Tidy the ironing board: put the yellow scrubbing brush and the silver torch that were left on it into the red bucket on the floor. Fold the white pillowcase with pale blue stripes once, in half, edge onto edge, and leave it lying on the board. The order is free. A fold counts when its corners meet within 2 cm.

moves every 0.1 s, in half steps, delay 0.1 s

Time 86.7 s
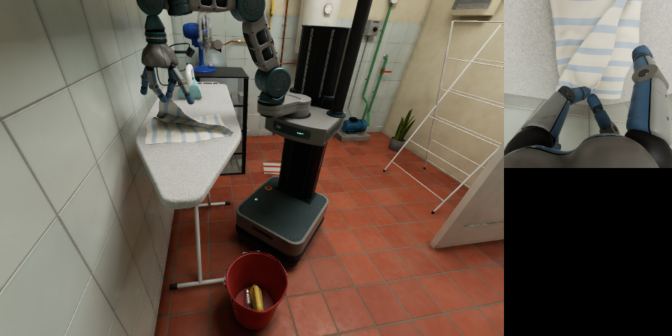C533 R428560439500600501454501411000t500492660i602500654m500511659r398500654e493493467

R480544436499514502500
R484544451497510501500
R488542463497506501500
R489544469499504502500
R491546470499504502500
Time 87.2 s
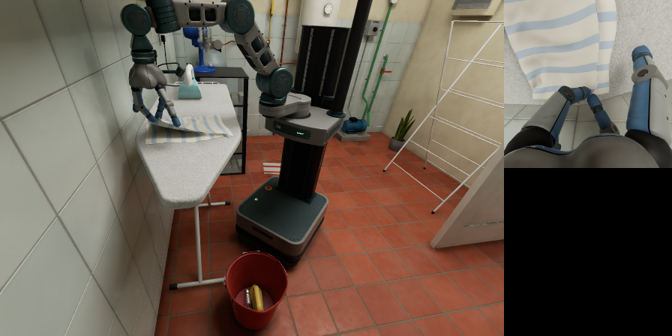C533 R424572425501600500444501417000t500492660i602500654m500511659r398500654e486500459

R493546471
R492540476500502500500
R493532481500502500500
R495518489
hold
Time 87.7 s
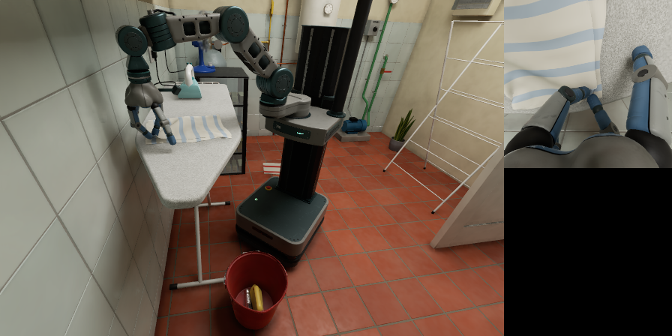C533 R422582419501600501442501418000t500492660i602500654m500511659r398500654e483505455

hold
hold
R499500497500504500500r500500499
R499502494500506500500t500504496i506500497m500493495r494500496
R500502493500506500500t500494498i514500491m500503497r485500491
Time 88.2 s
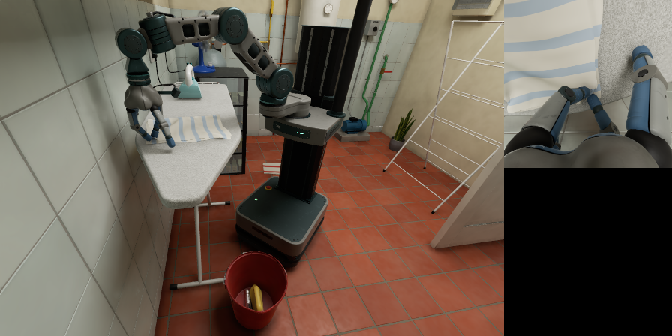C533 R422583418500600500440500420000t500492659i603500653m500511659r397500653e482506455

R499502494500508500500t500487498i518500487m500510498r485500490
R497502493500508500500t500486499i516500488m500511499r486500490
R497502493500506500500t500491500i511500491r491500492
R498502492499506502500r493500494
R498500492499508502500
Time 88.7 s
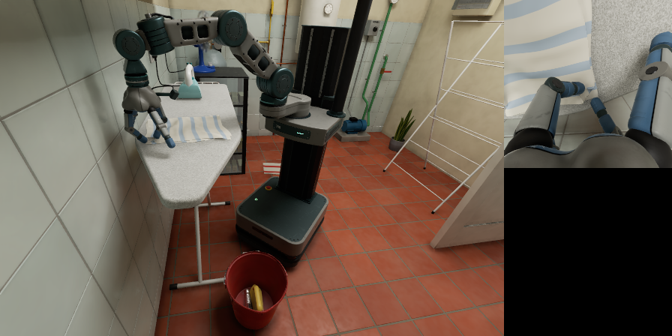C533 R421583416500600500435500424024t500479657i623500639m500521657r378500640e482507453

R496500485500508500500
R493500478500508500500
R493494474499510502500
R495484475498510503500
R498466484495504504500
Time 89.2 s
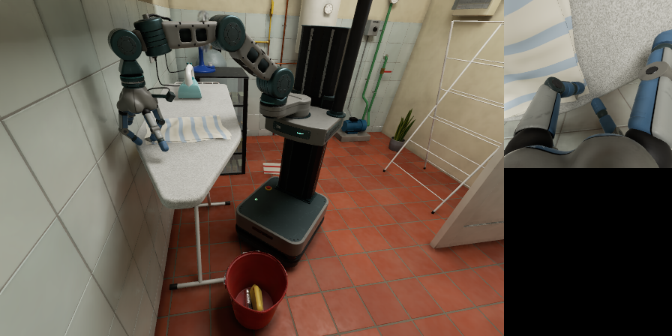C533 R420582411499600500430499429024t500478657i624500638m500522657r376500639e481510451

R503450495493500507500
R523446515497500505500
R548454529501500498500
R570462539504500493500
R584466546506500492500
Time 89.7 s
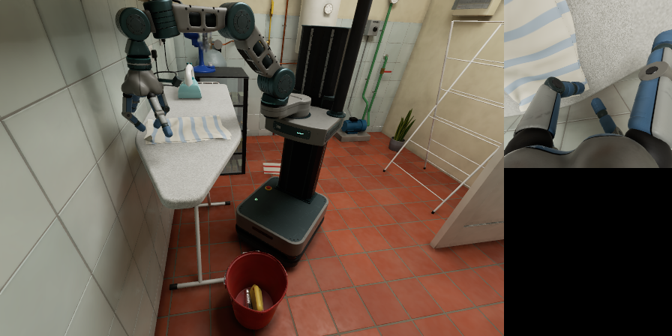C533 R426571413497600497429496430024t500478657i624500638m500522657r376500638e487502454

R597474538506498494500
R604484524504494498500
R609490510501492498500
R610494504501494498500e590470516
R612496502502494497500
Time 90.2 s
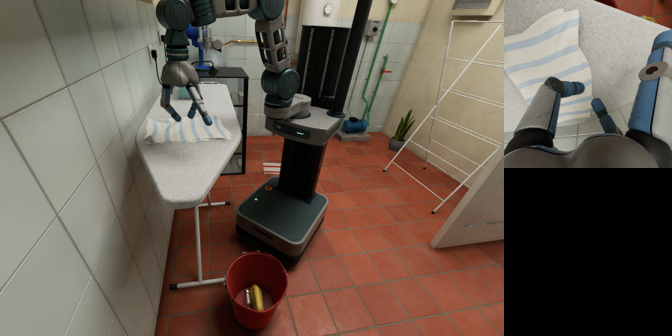C533 R453565420499600499431498427024t500478657i624500638m500522657r376500638e509489462

R614498499502492497500
R611496499501492498500
R609496498501494498500
R611496499501494498500
R610496501501492498500
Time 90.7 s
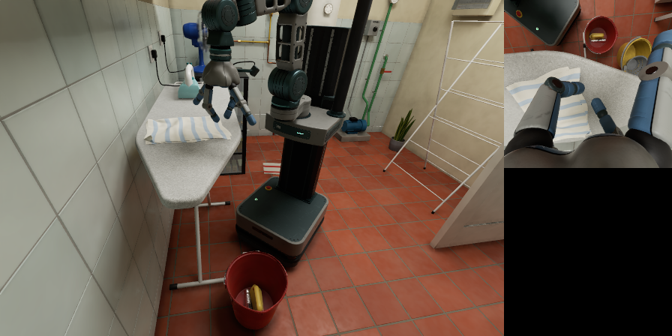C533 R482565420499600499436499423024t500478657i624500638m500522657r376500638e532484468

R610496501501492498500
R606496499501494498500
R594498500501494498500
R578498499501494498500
R553498499
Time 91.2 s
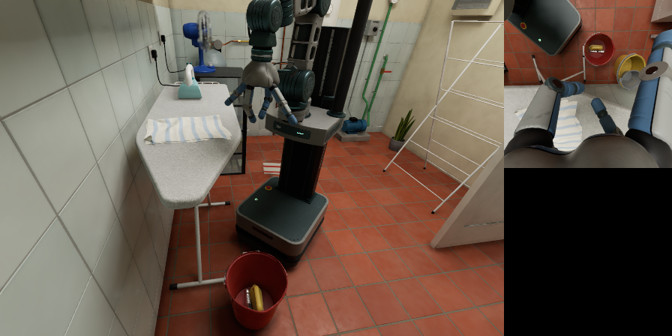C533 R509564420499600500441499419024t500478657i624500638m500522657r376500638e550484478

R533498500501498498500
R514500500
hold
R500500500
hold
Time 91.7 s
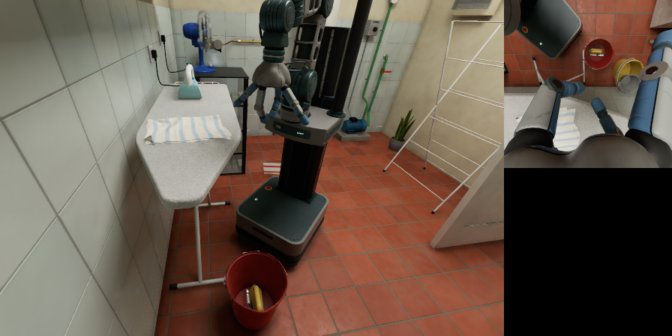C533 R516564420500600500442500419024t500478657i624500638m500522657r376500638e553485480

R497500501
R487502508500504500500
R473502518500508500500
R452504533500514500500
R434506545500518500500
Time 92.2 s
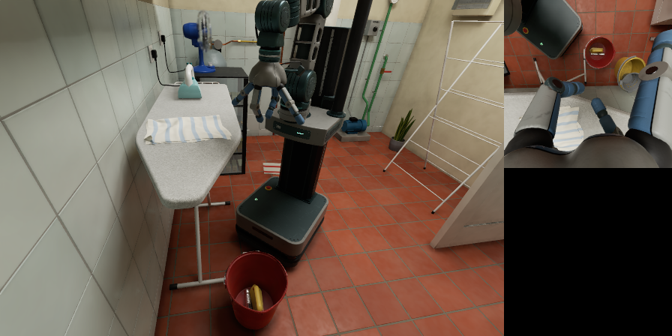C533 R510564424500600500437500422024t500478657i624500638m500522657r376500638e552485481

R419508554500522500500
R411508561500524500500
R408510563500526500500
R408510563500526500500
R409510562502526501500
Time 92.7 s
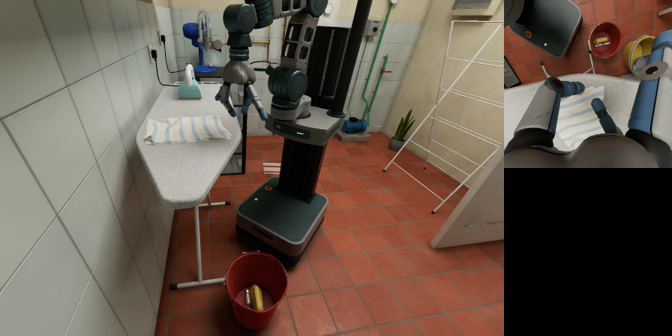C533 R487567440501600499422500438024t500478657i624500638m500522657r376500638e544485480

R410510560502526501500
R414514561502526501500
R422522559499526502500
R445538550499528502500
R468548541502526501500
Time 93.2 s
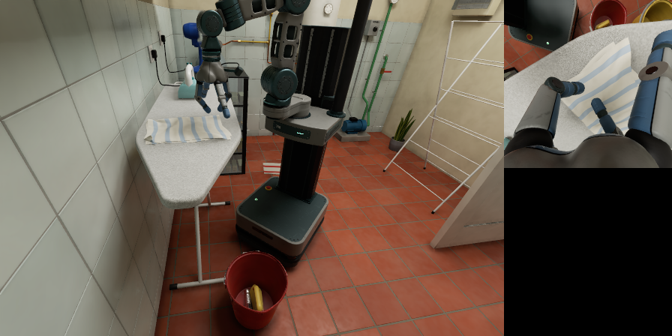C533 R466572455501600499409500459024t500478657i624500638m500522657r376500638e530484478

R486546529502522501500
R492536519501516503500
R498518511
hold
R500500500500500500500
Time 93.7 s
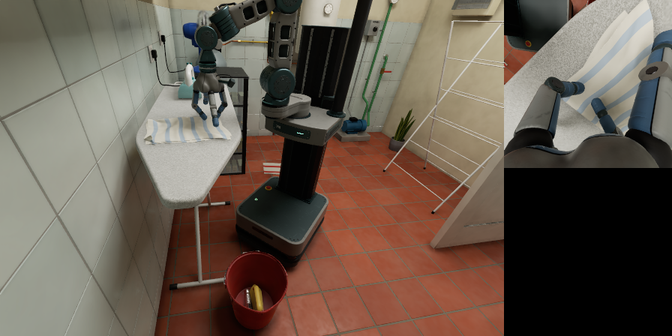C533 R464580460500600500405500470024t500478657i624500638m500522657r376500638e526484478

hold
hold
R499512504
R498522511
R495520518
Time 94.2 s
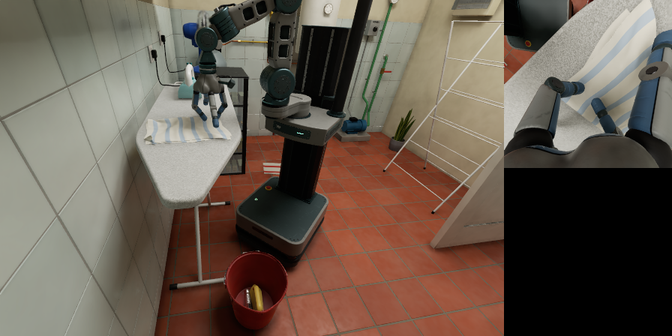C533 R463582461500600500405500470024t500478657i624500638m500522657r376500638e525484478

R495510523
R493502524
R492500526
R492500526
R491500525
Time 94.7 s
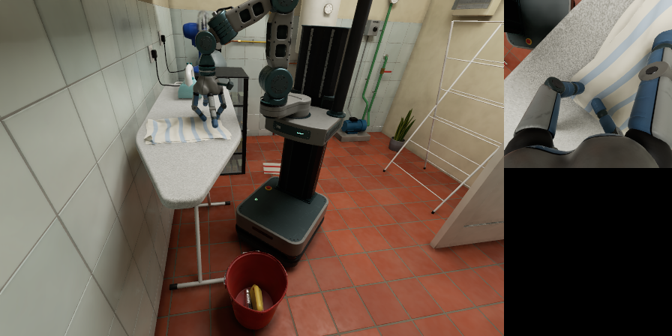C533 R462584467500600500405500470024t500478657i624500638m500522657r376500638e524484479

R492500523
R493500522
R496500514
hold
R500500500
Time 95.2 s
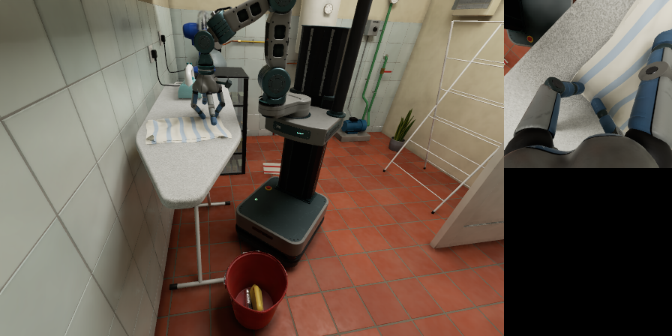C533 R460584472500600500405500470024t500478657i624500638m500522657r376500638e522484481

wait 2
R498500506
R497500512
R494500516
R496500514
hold
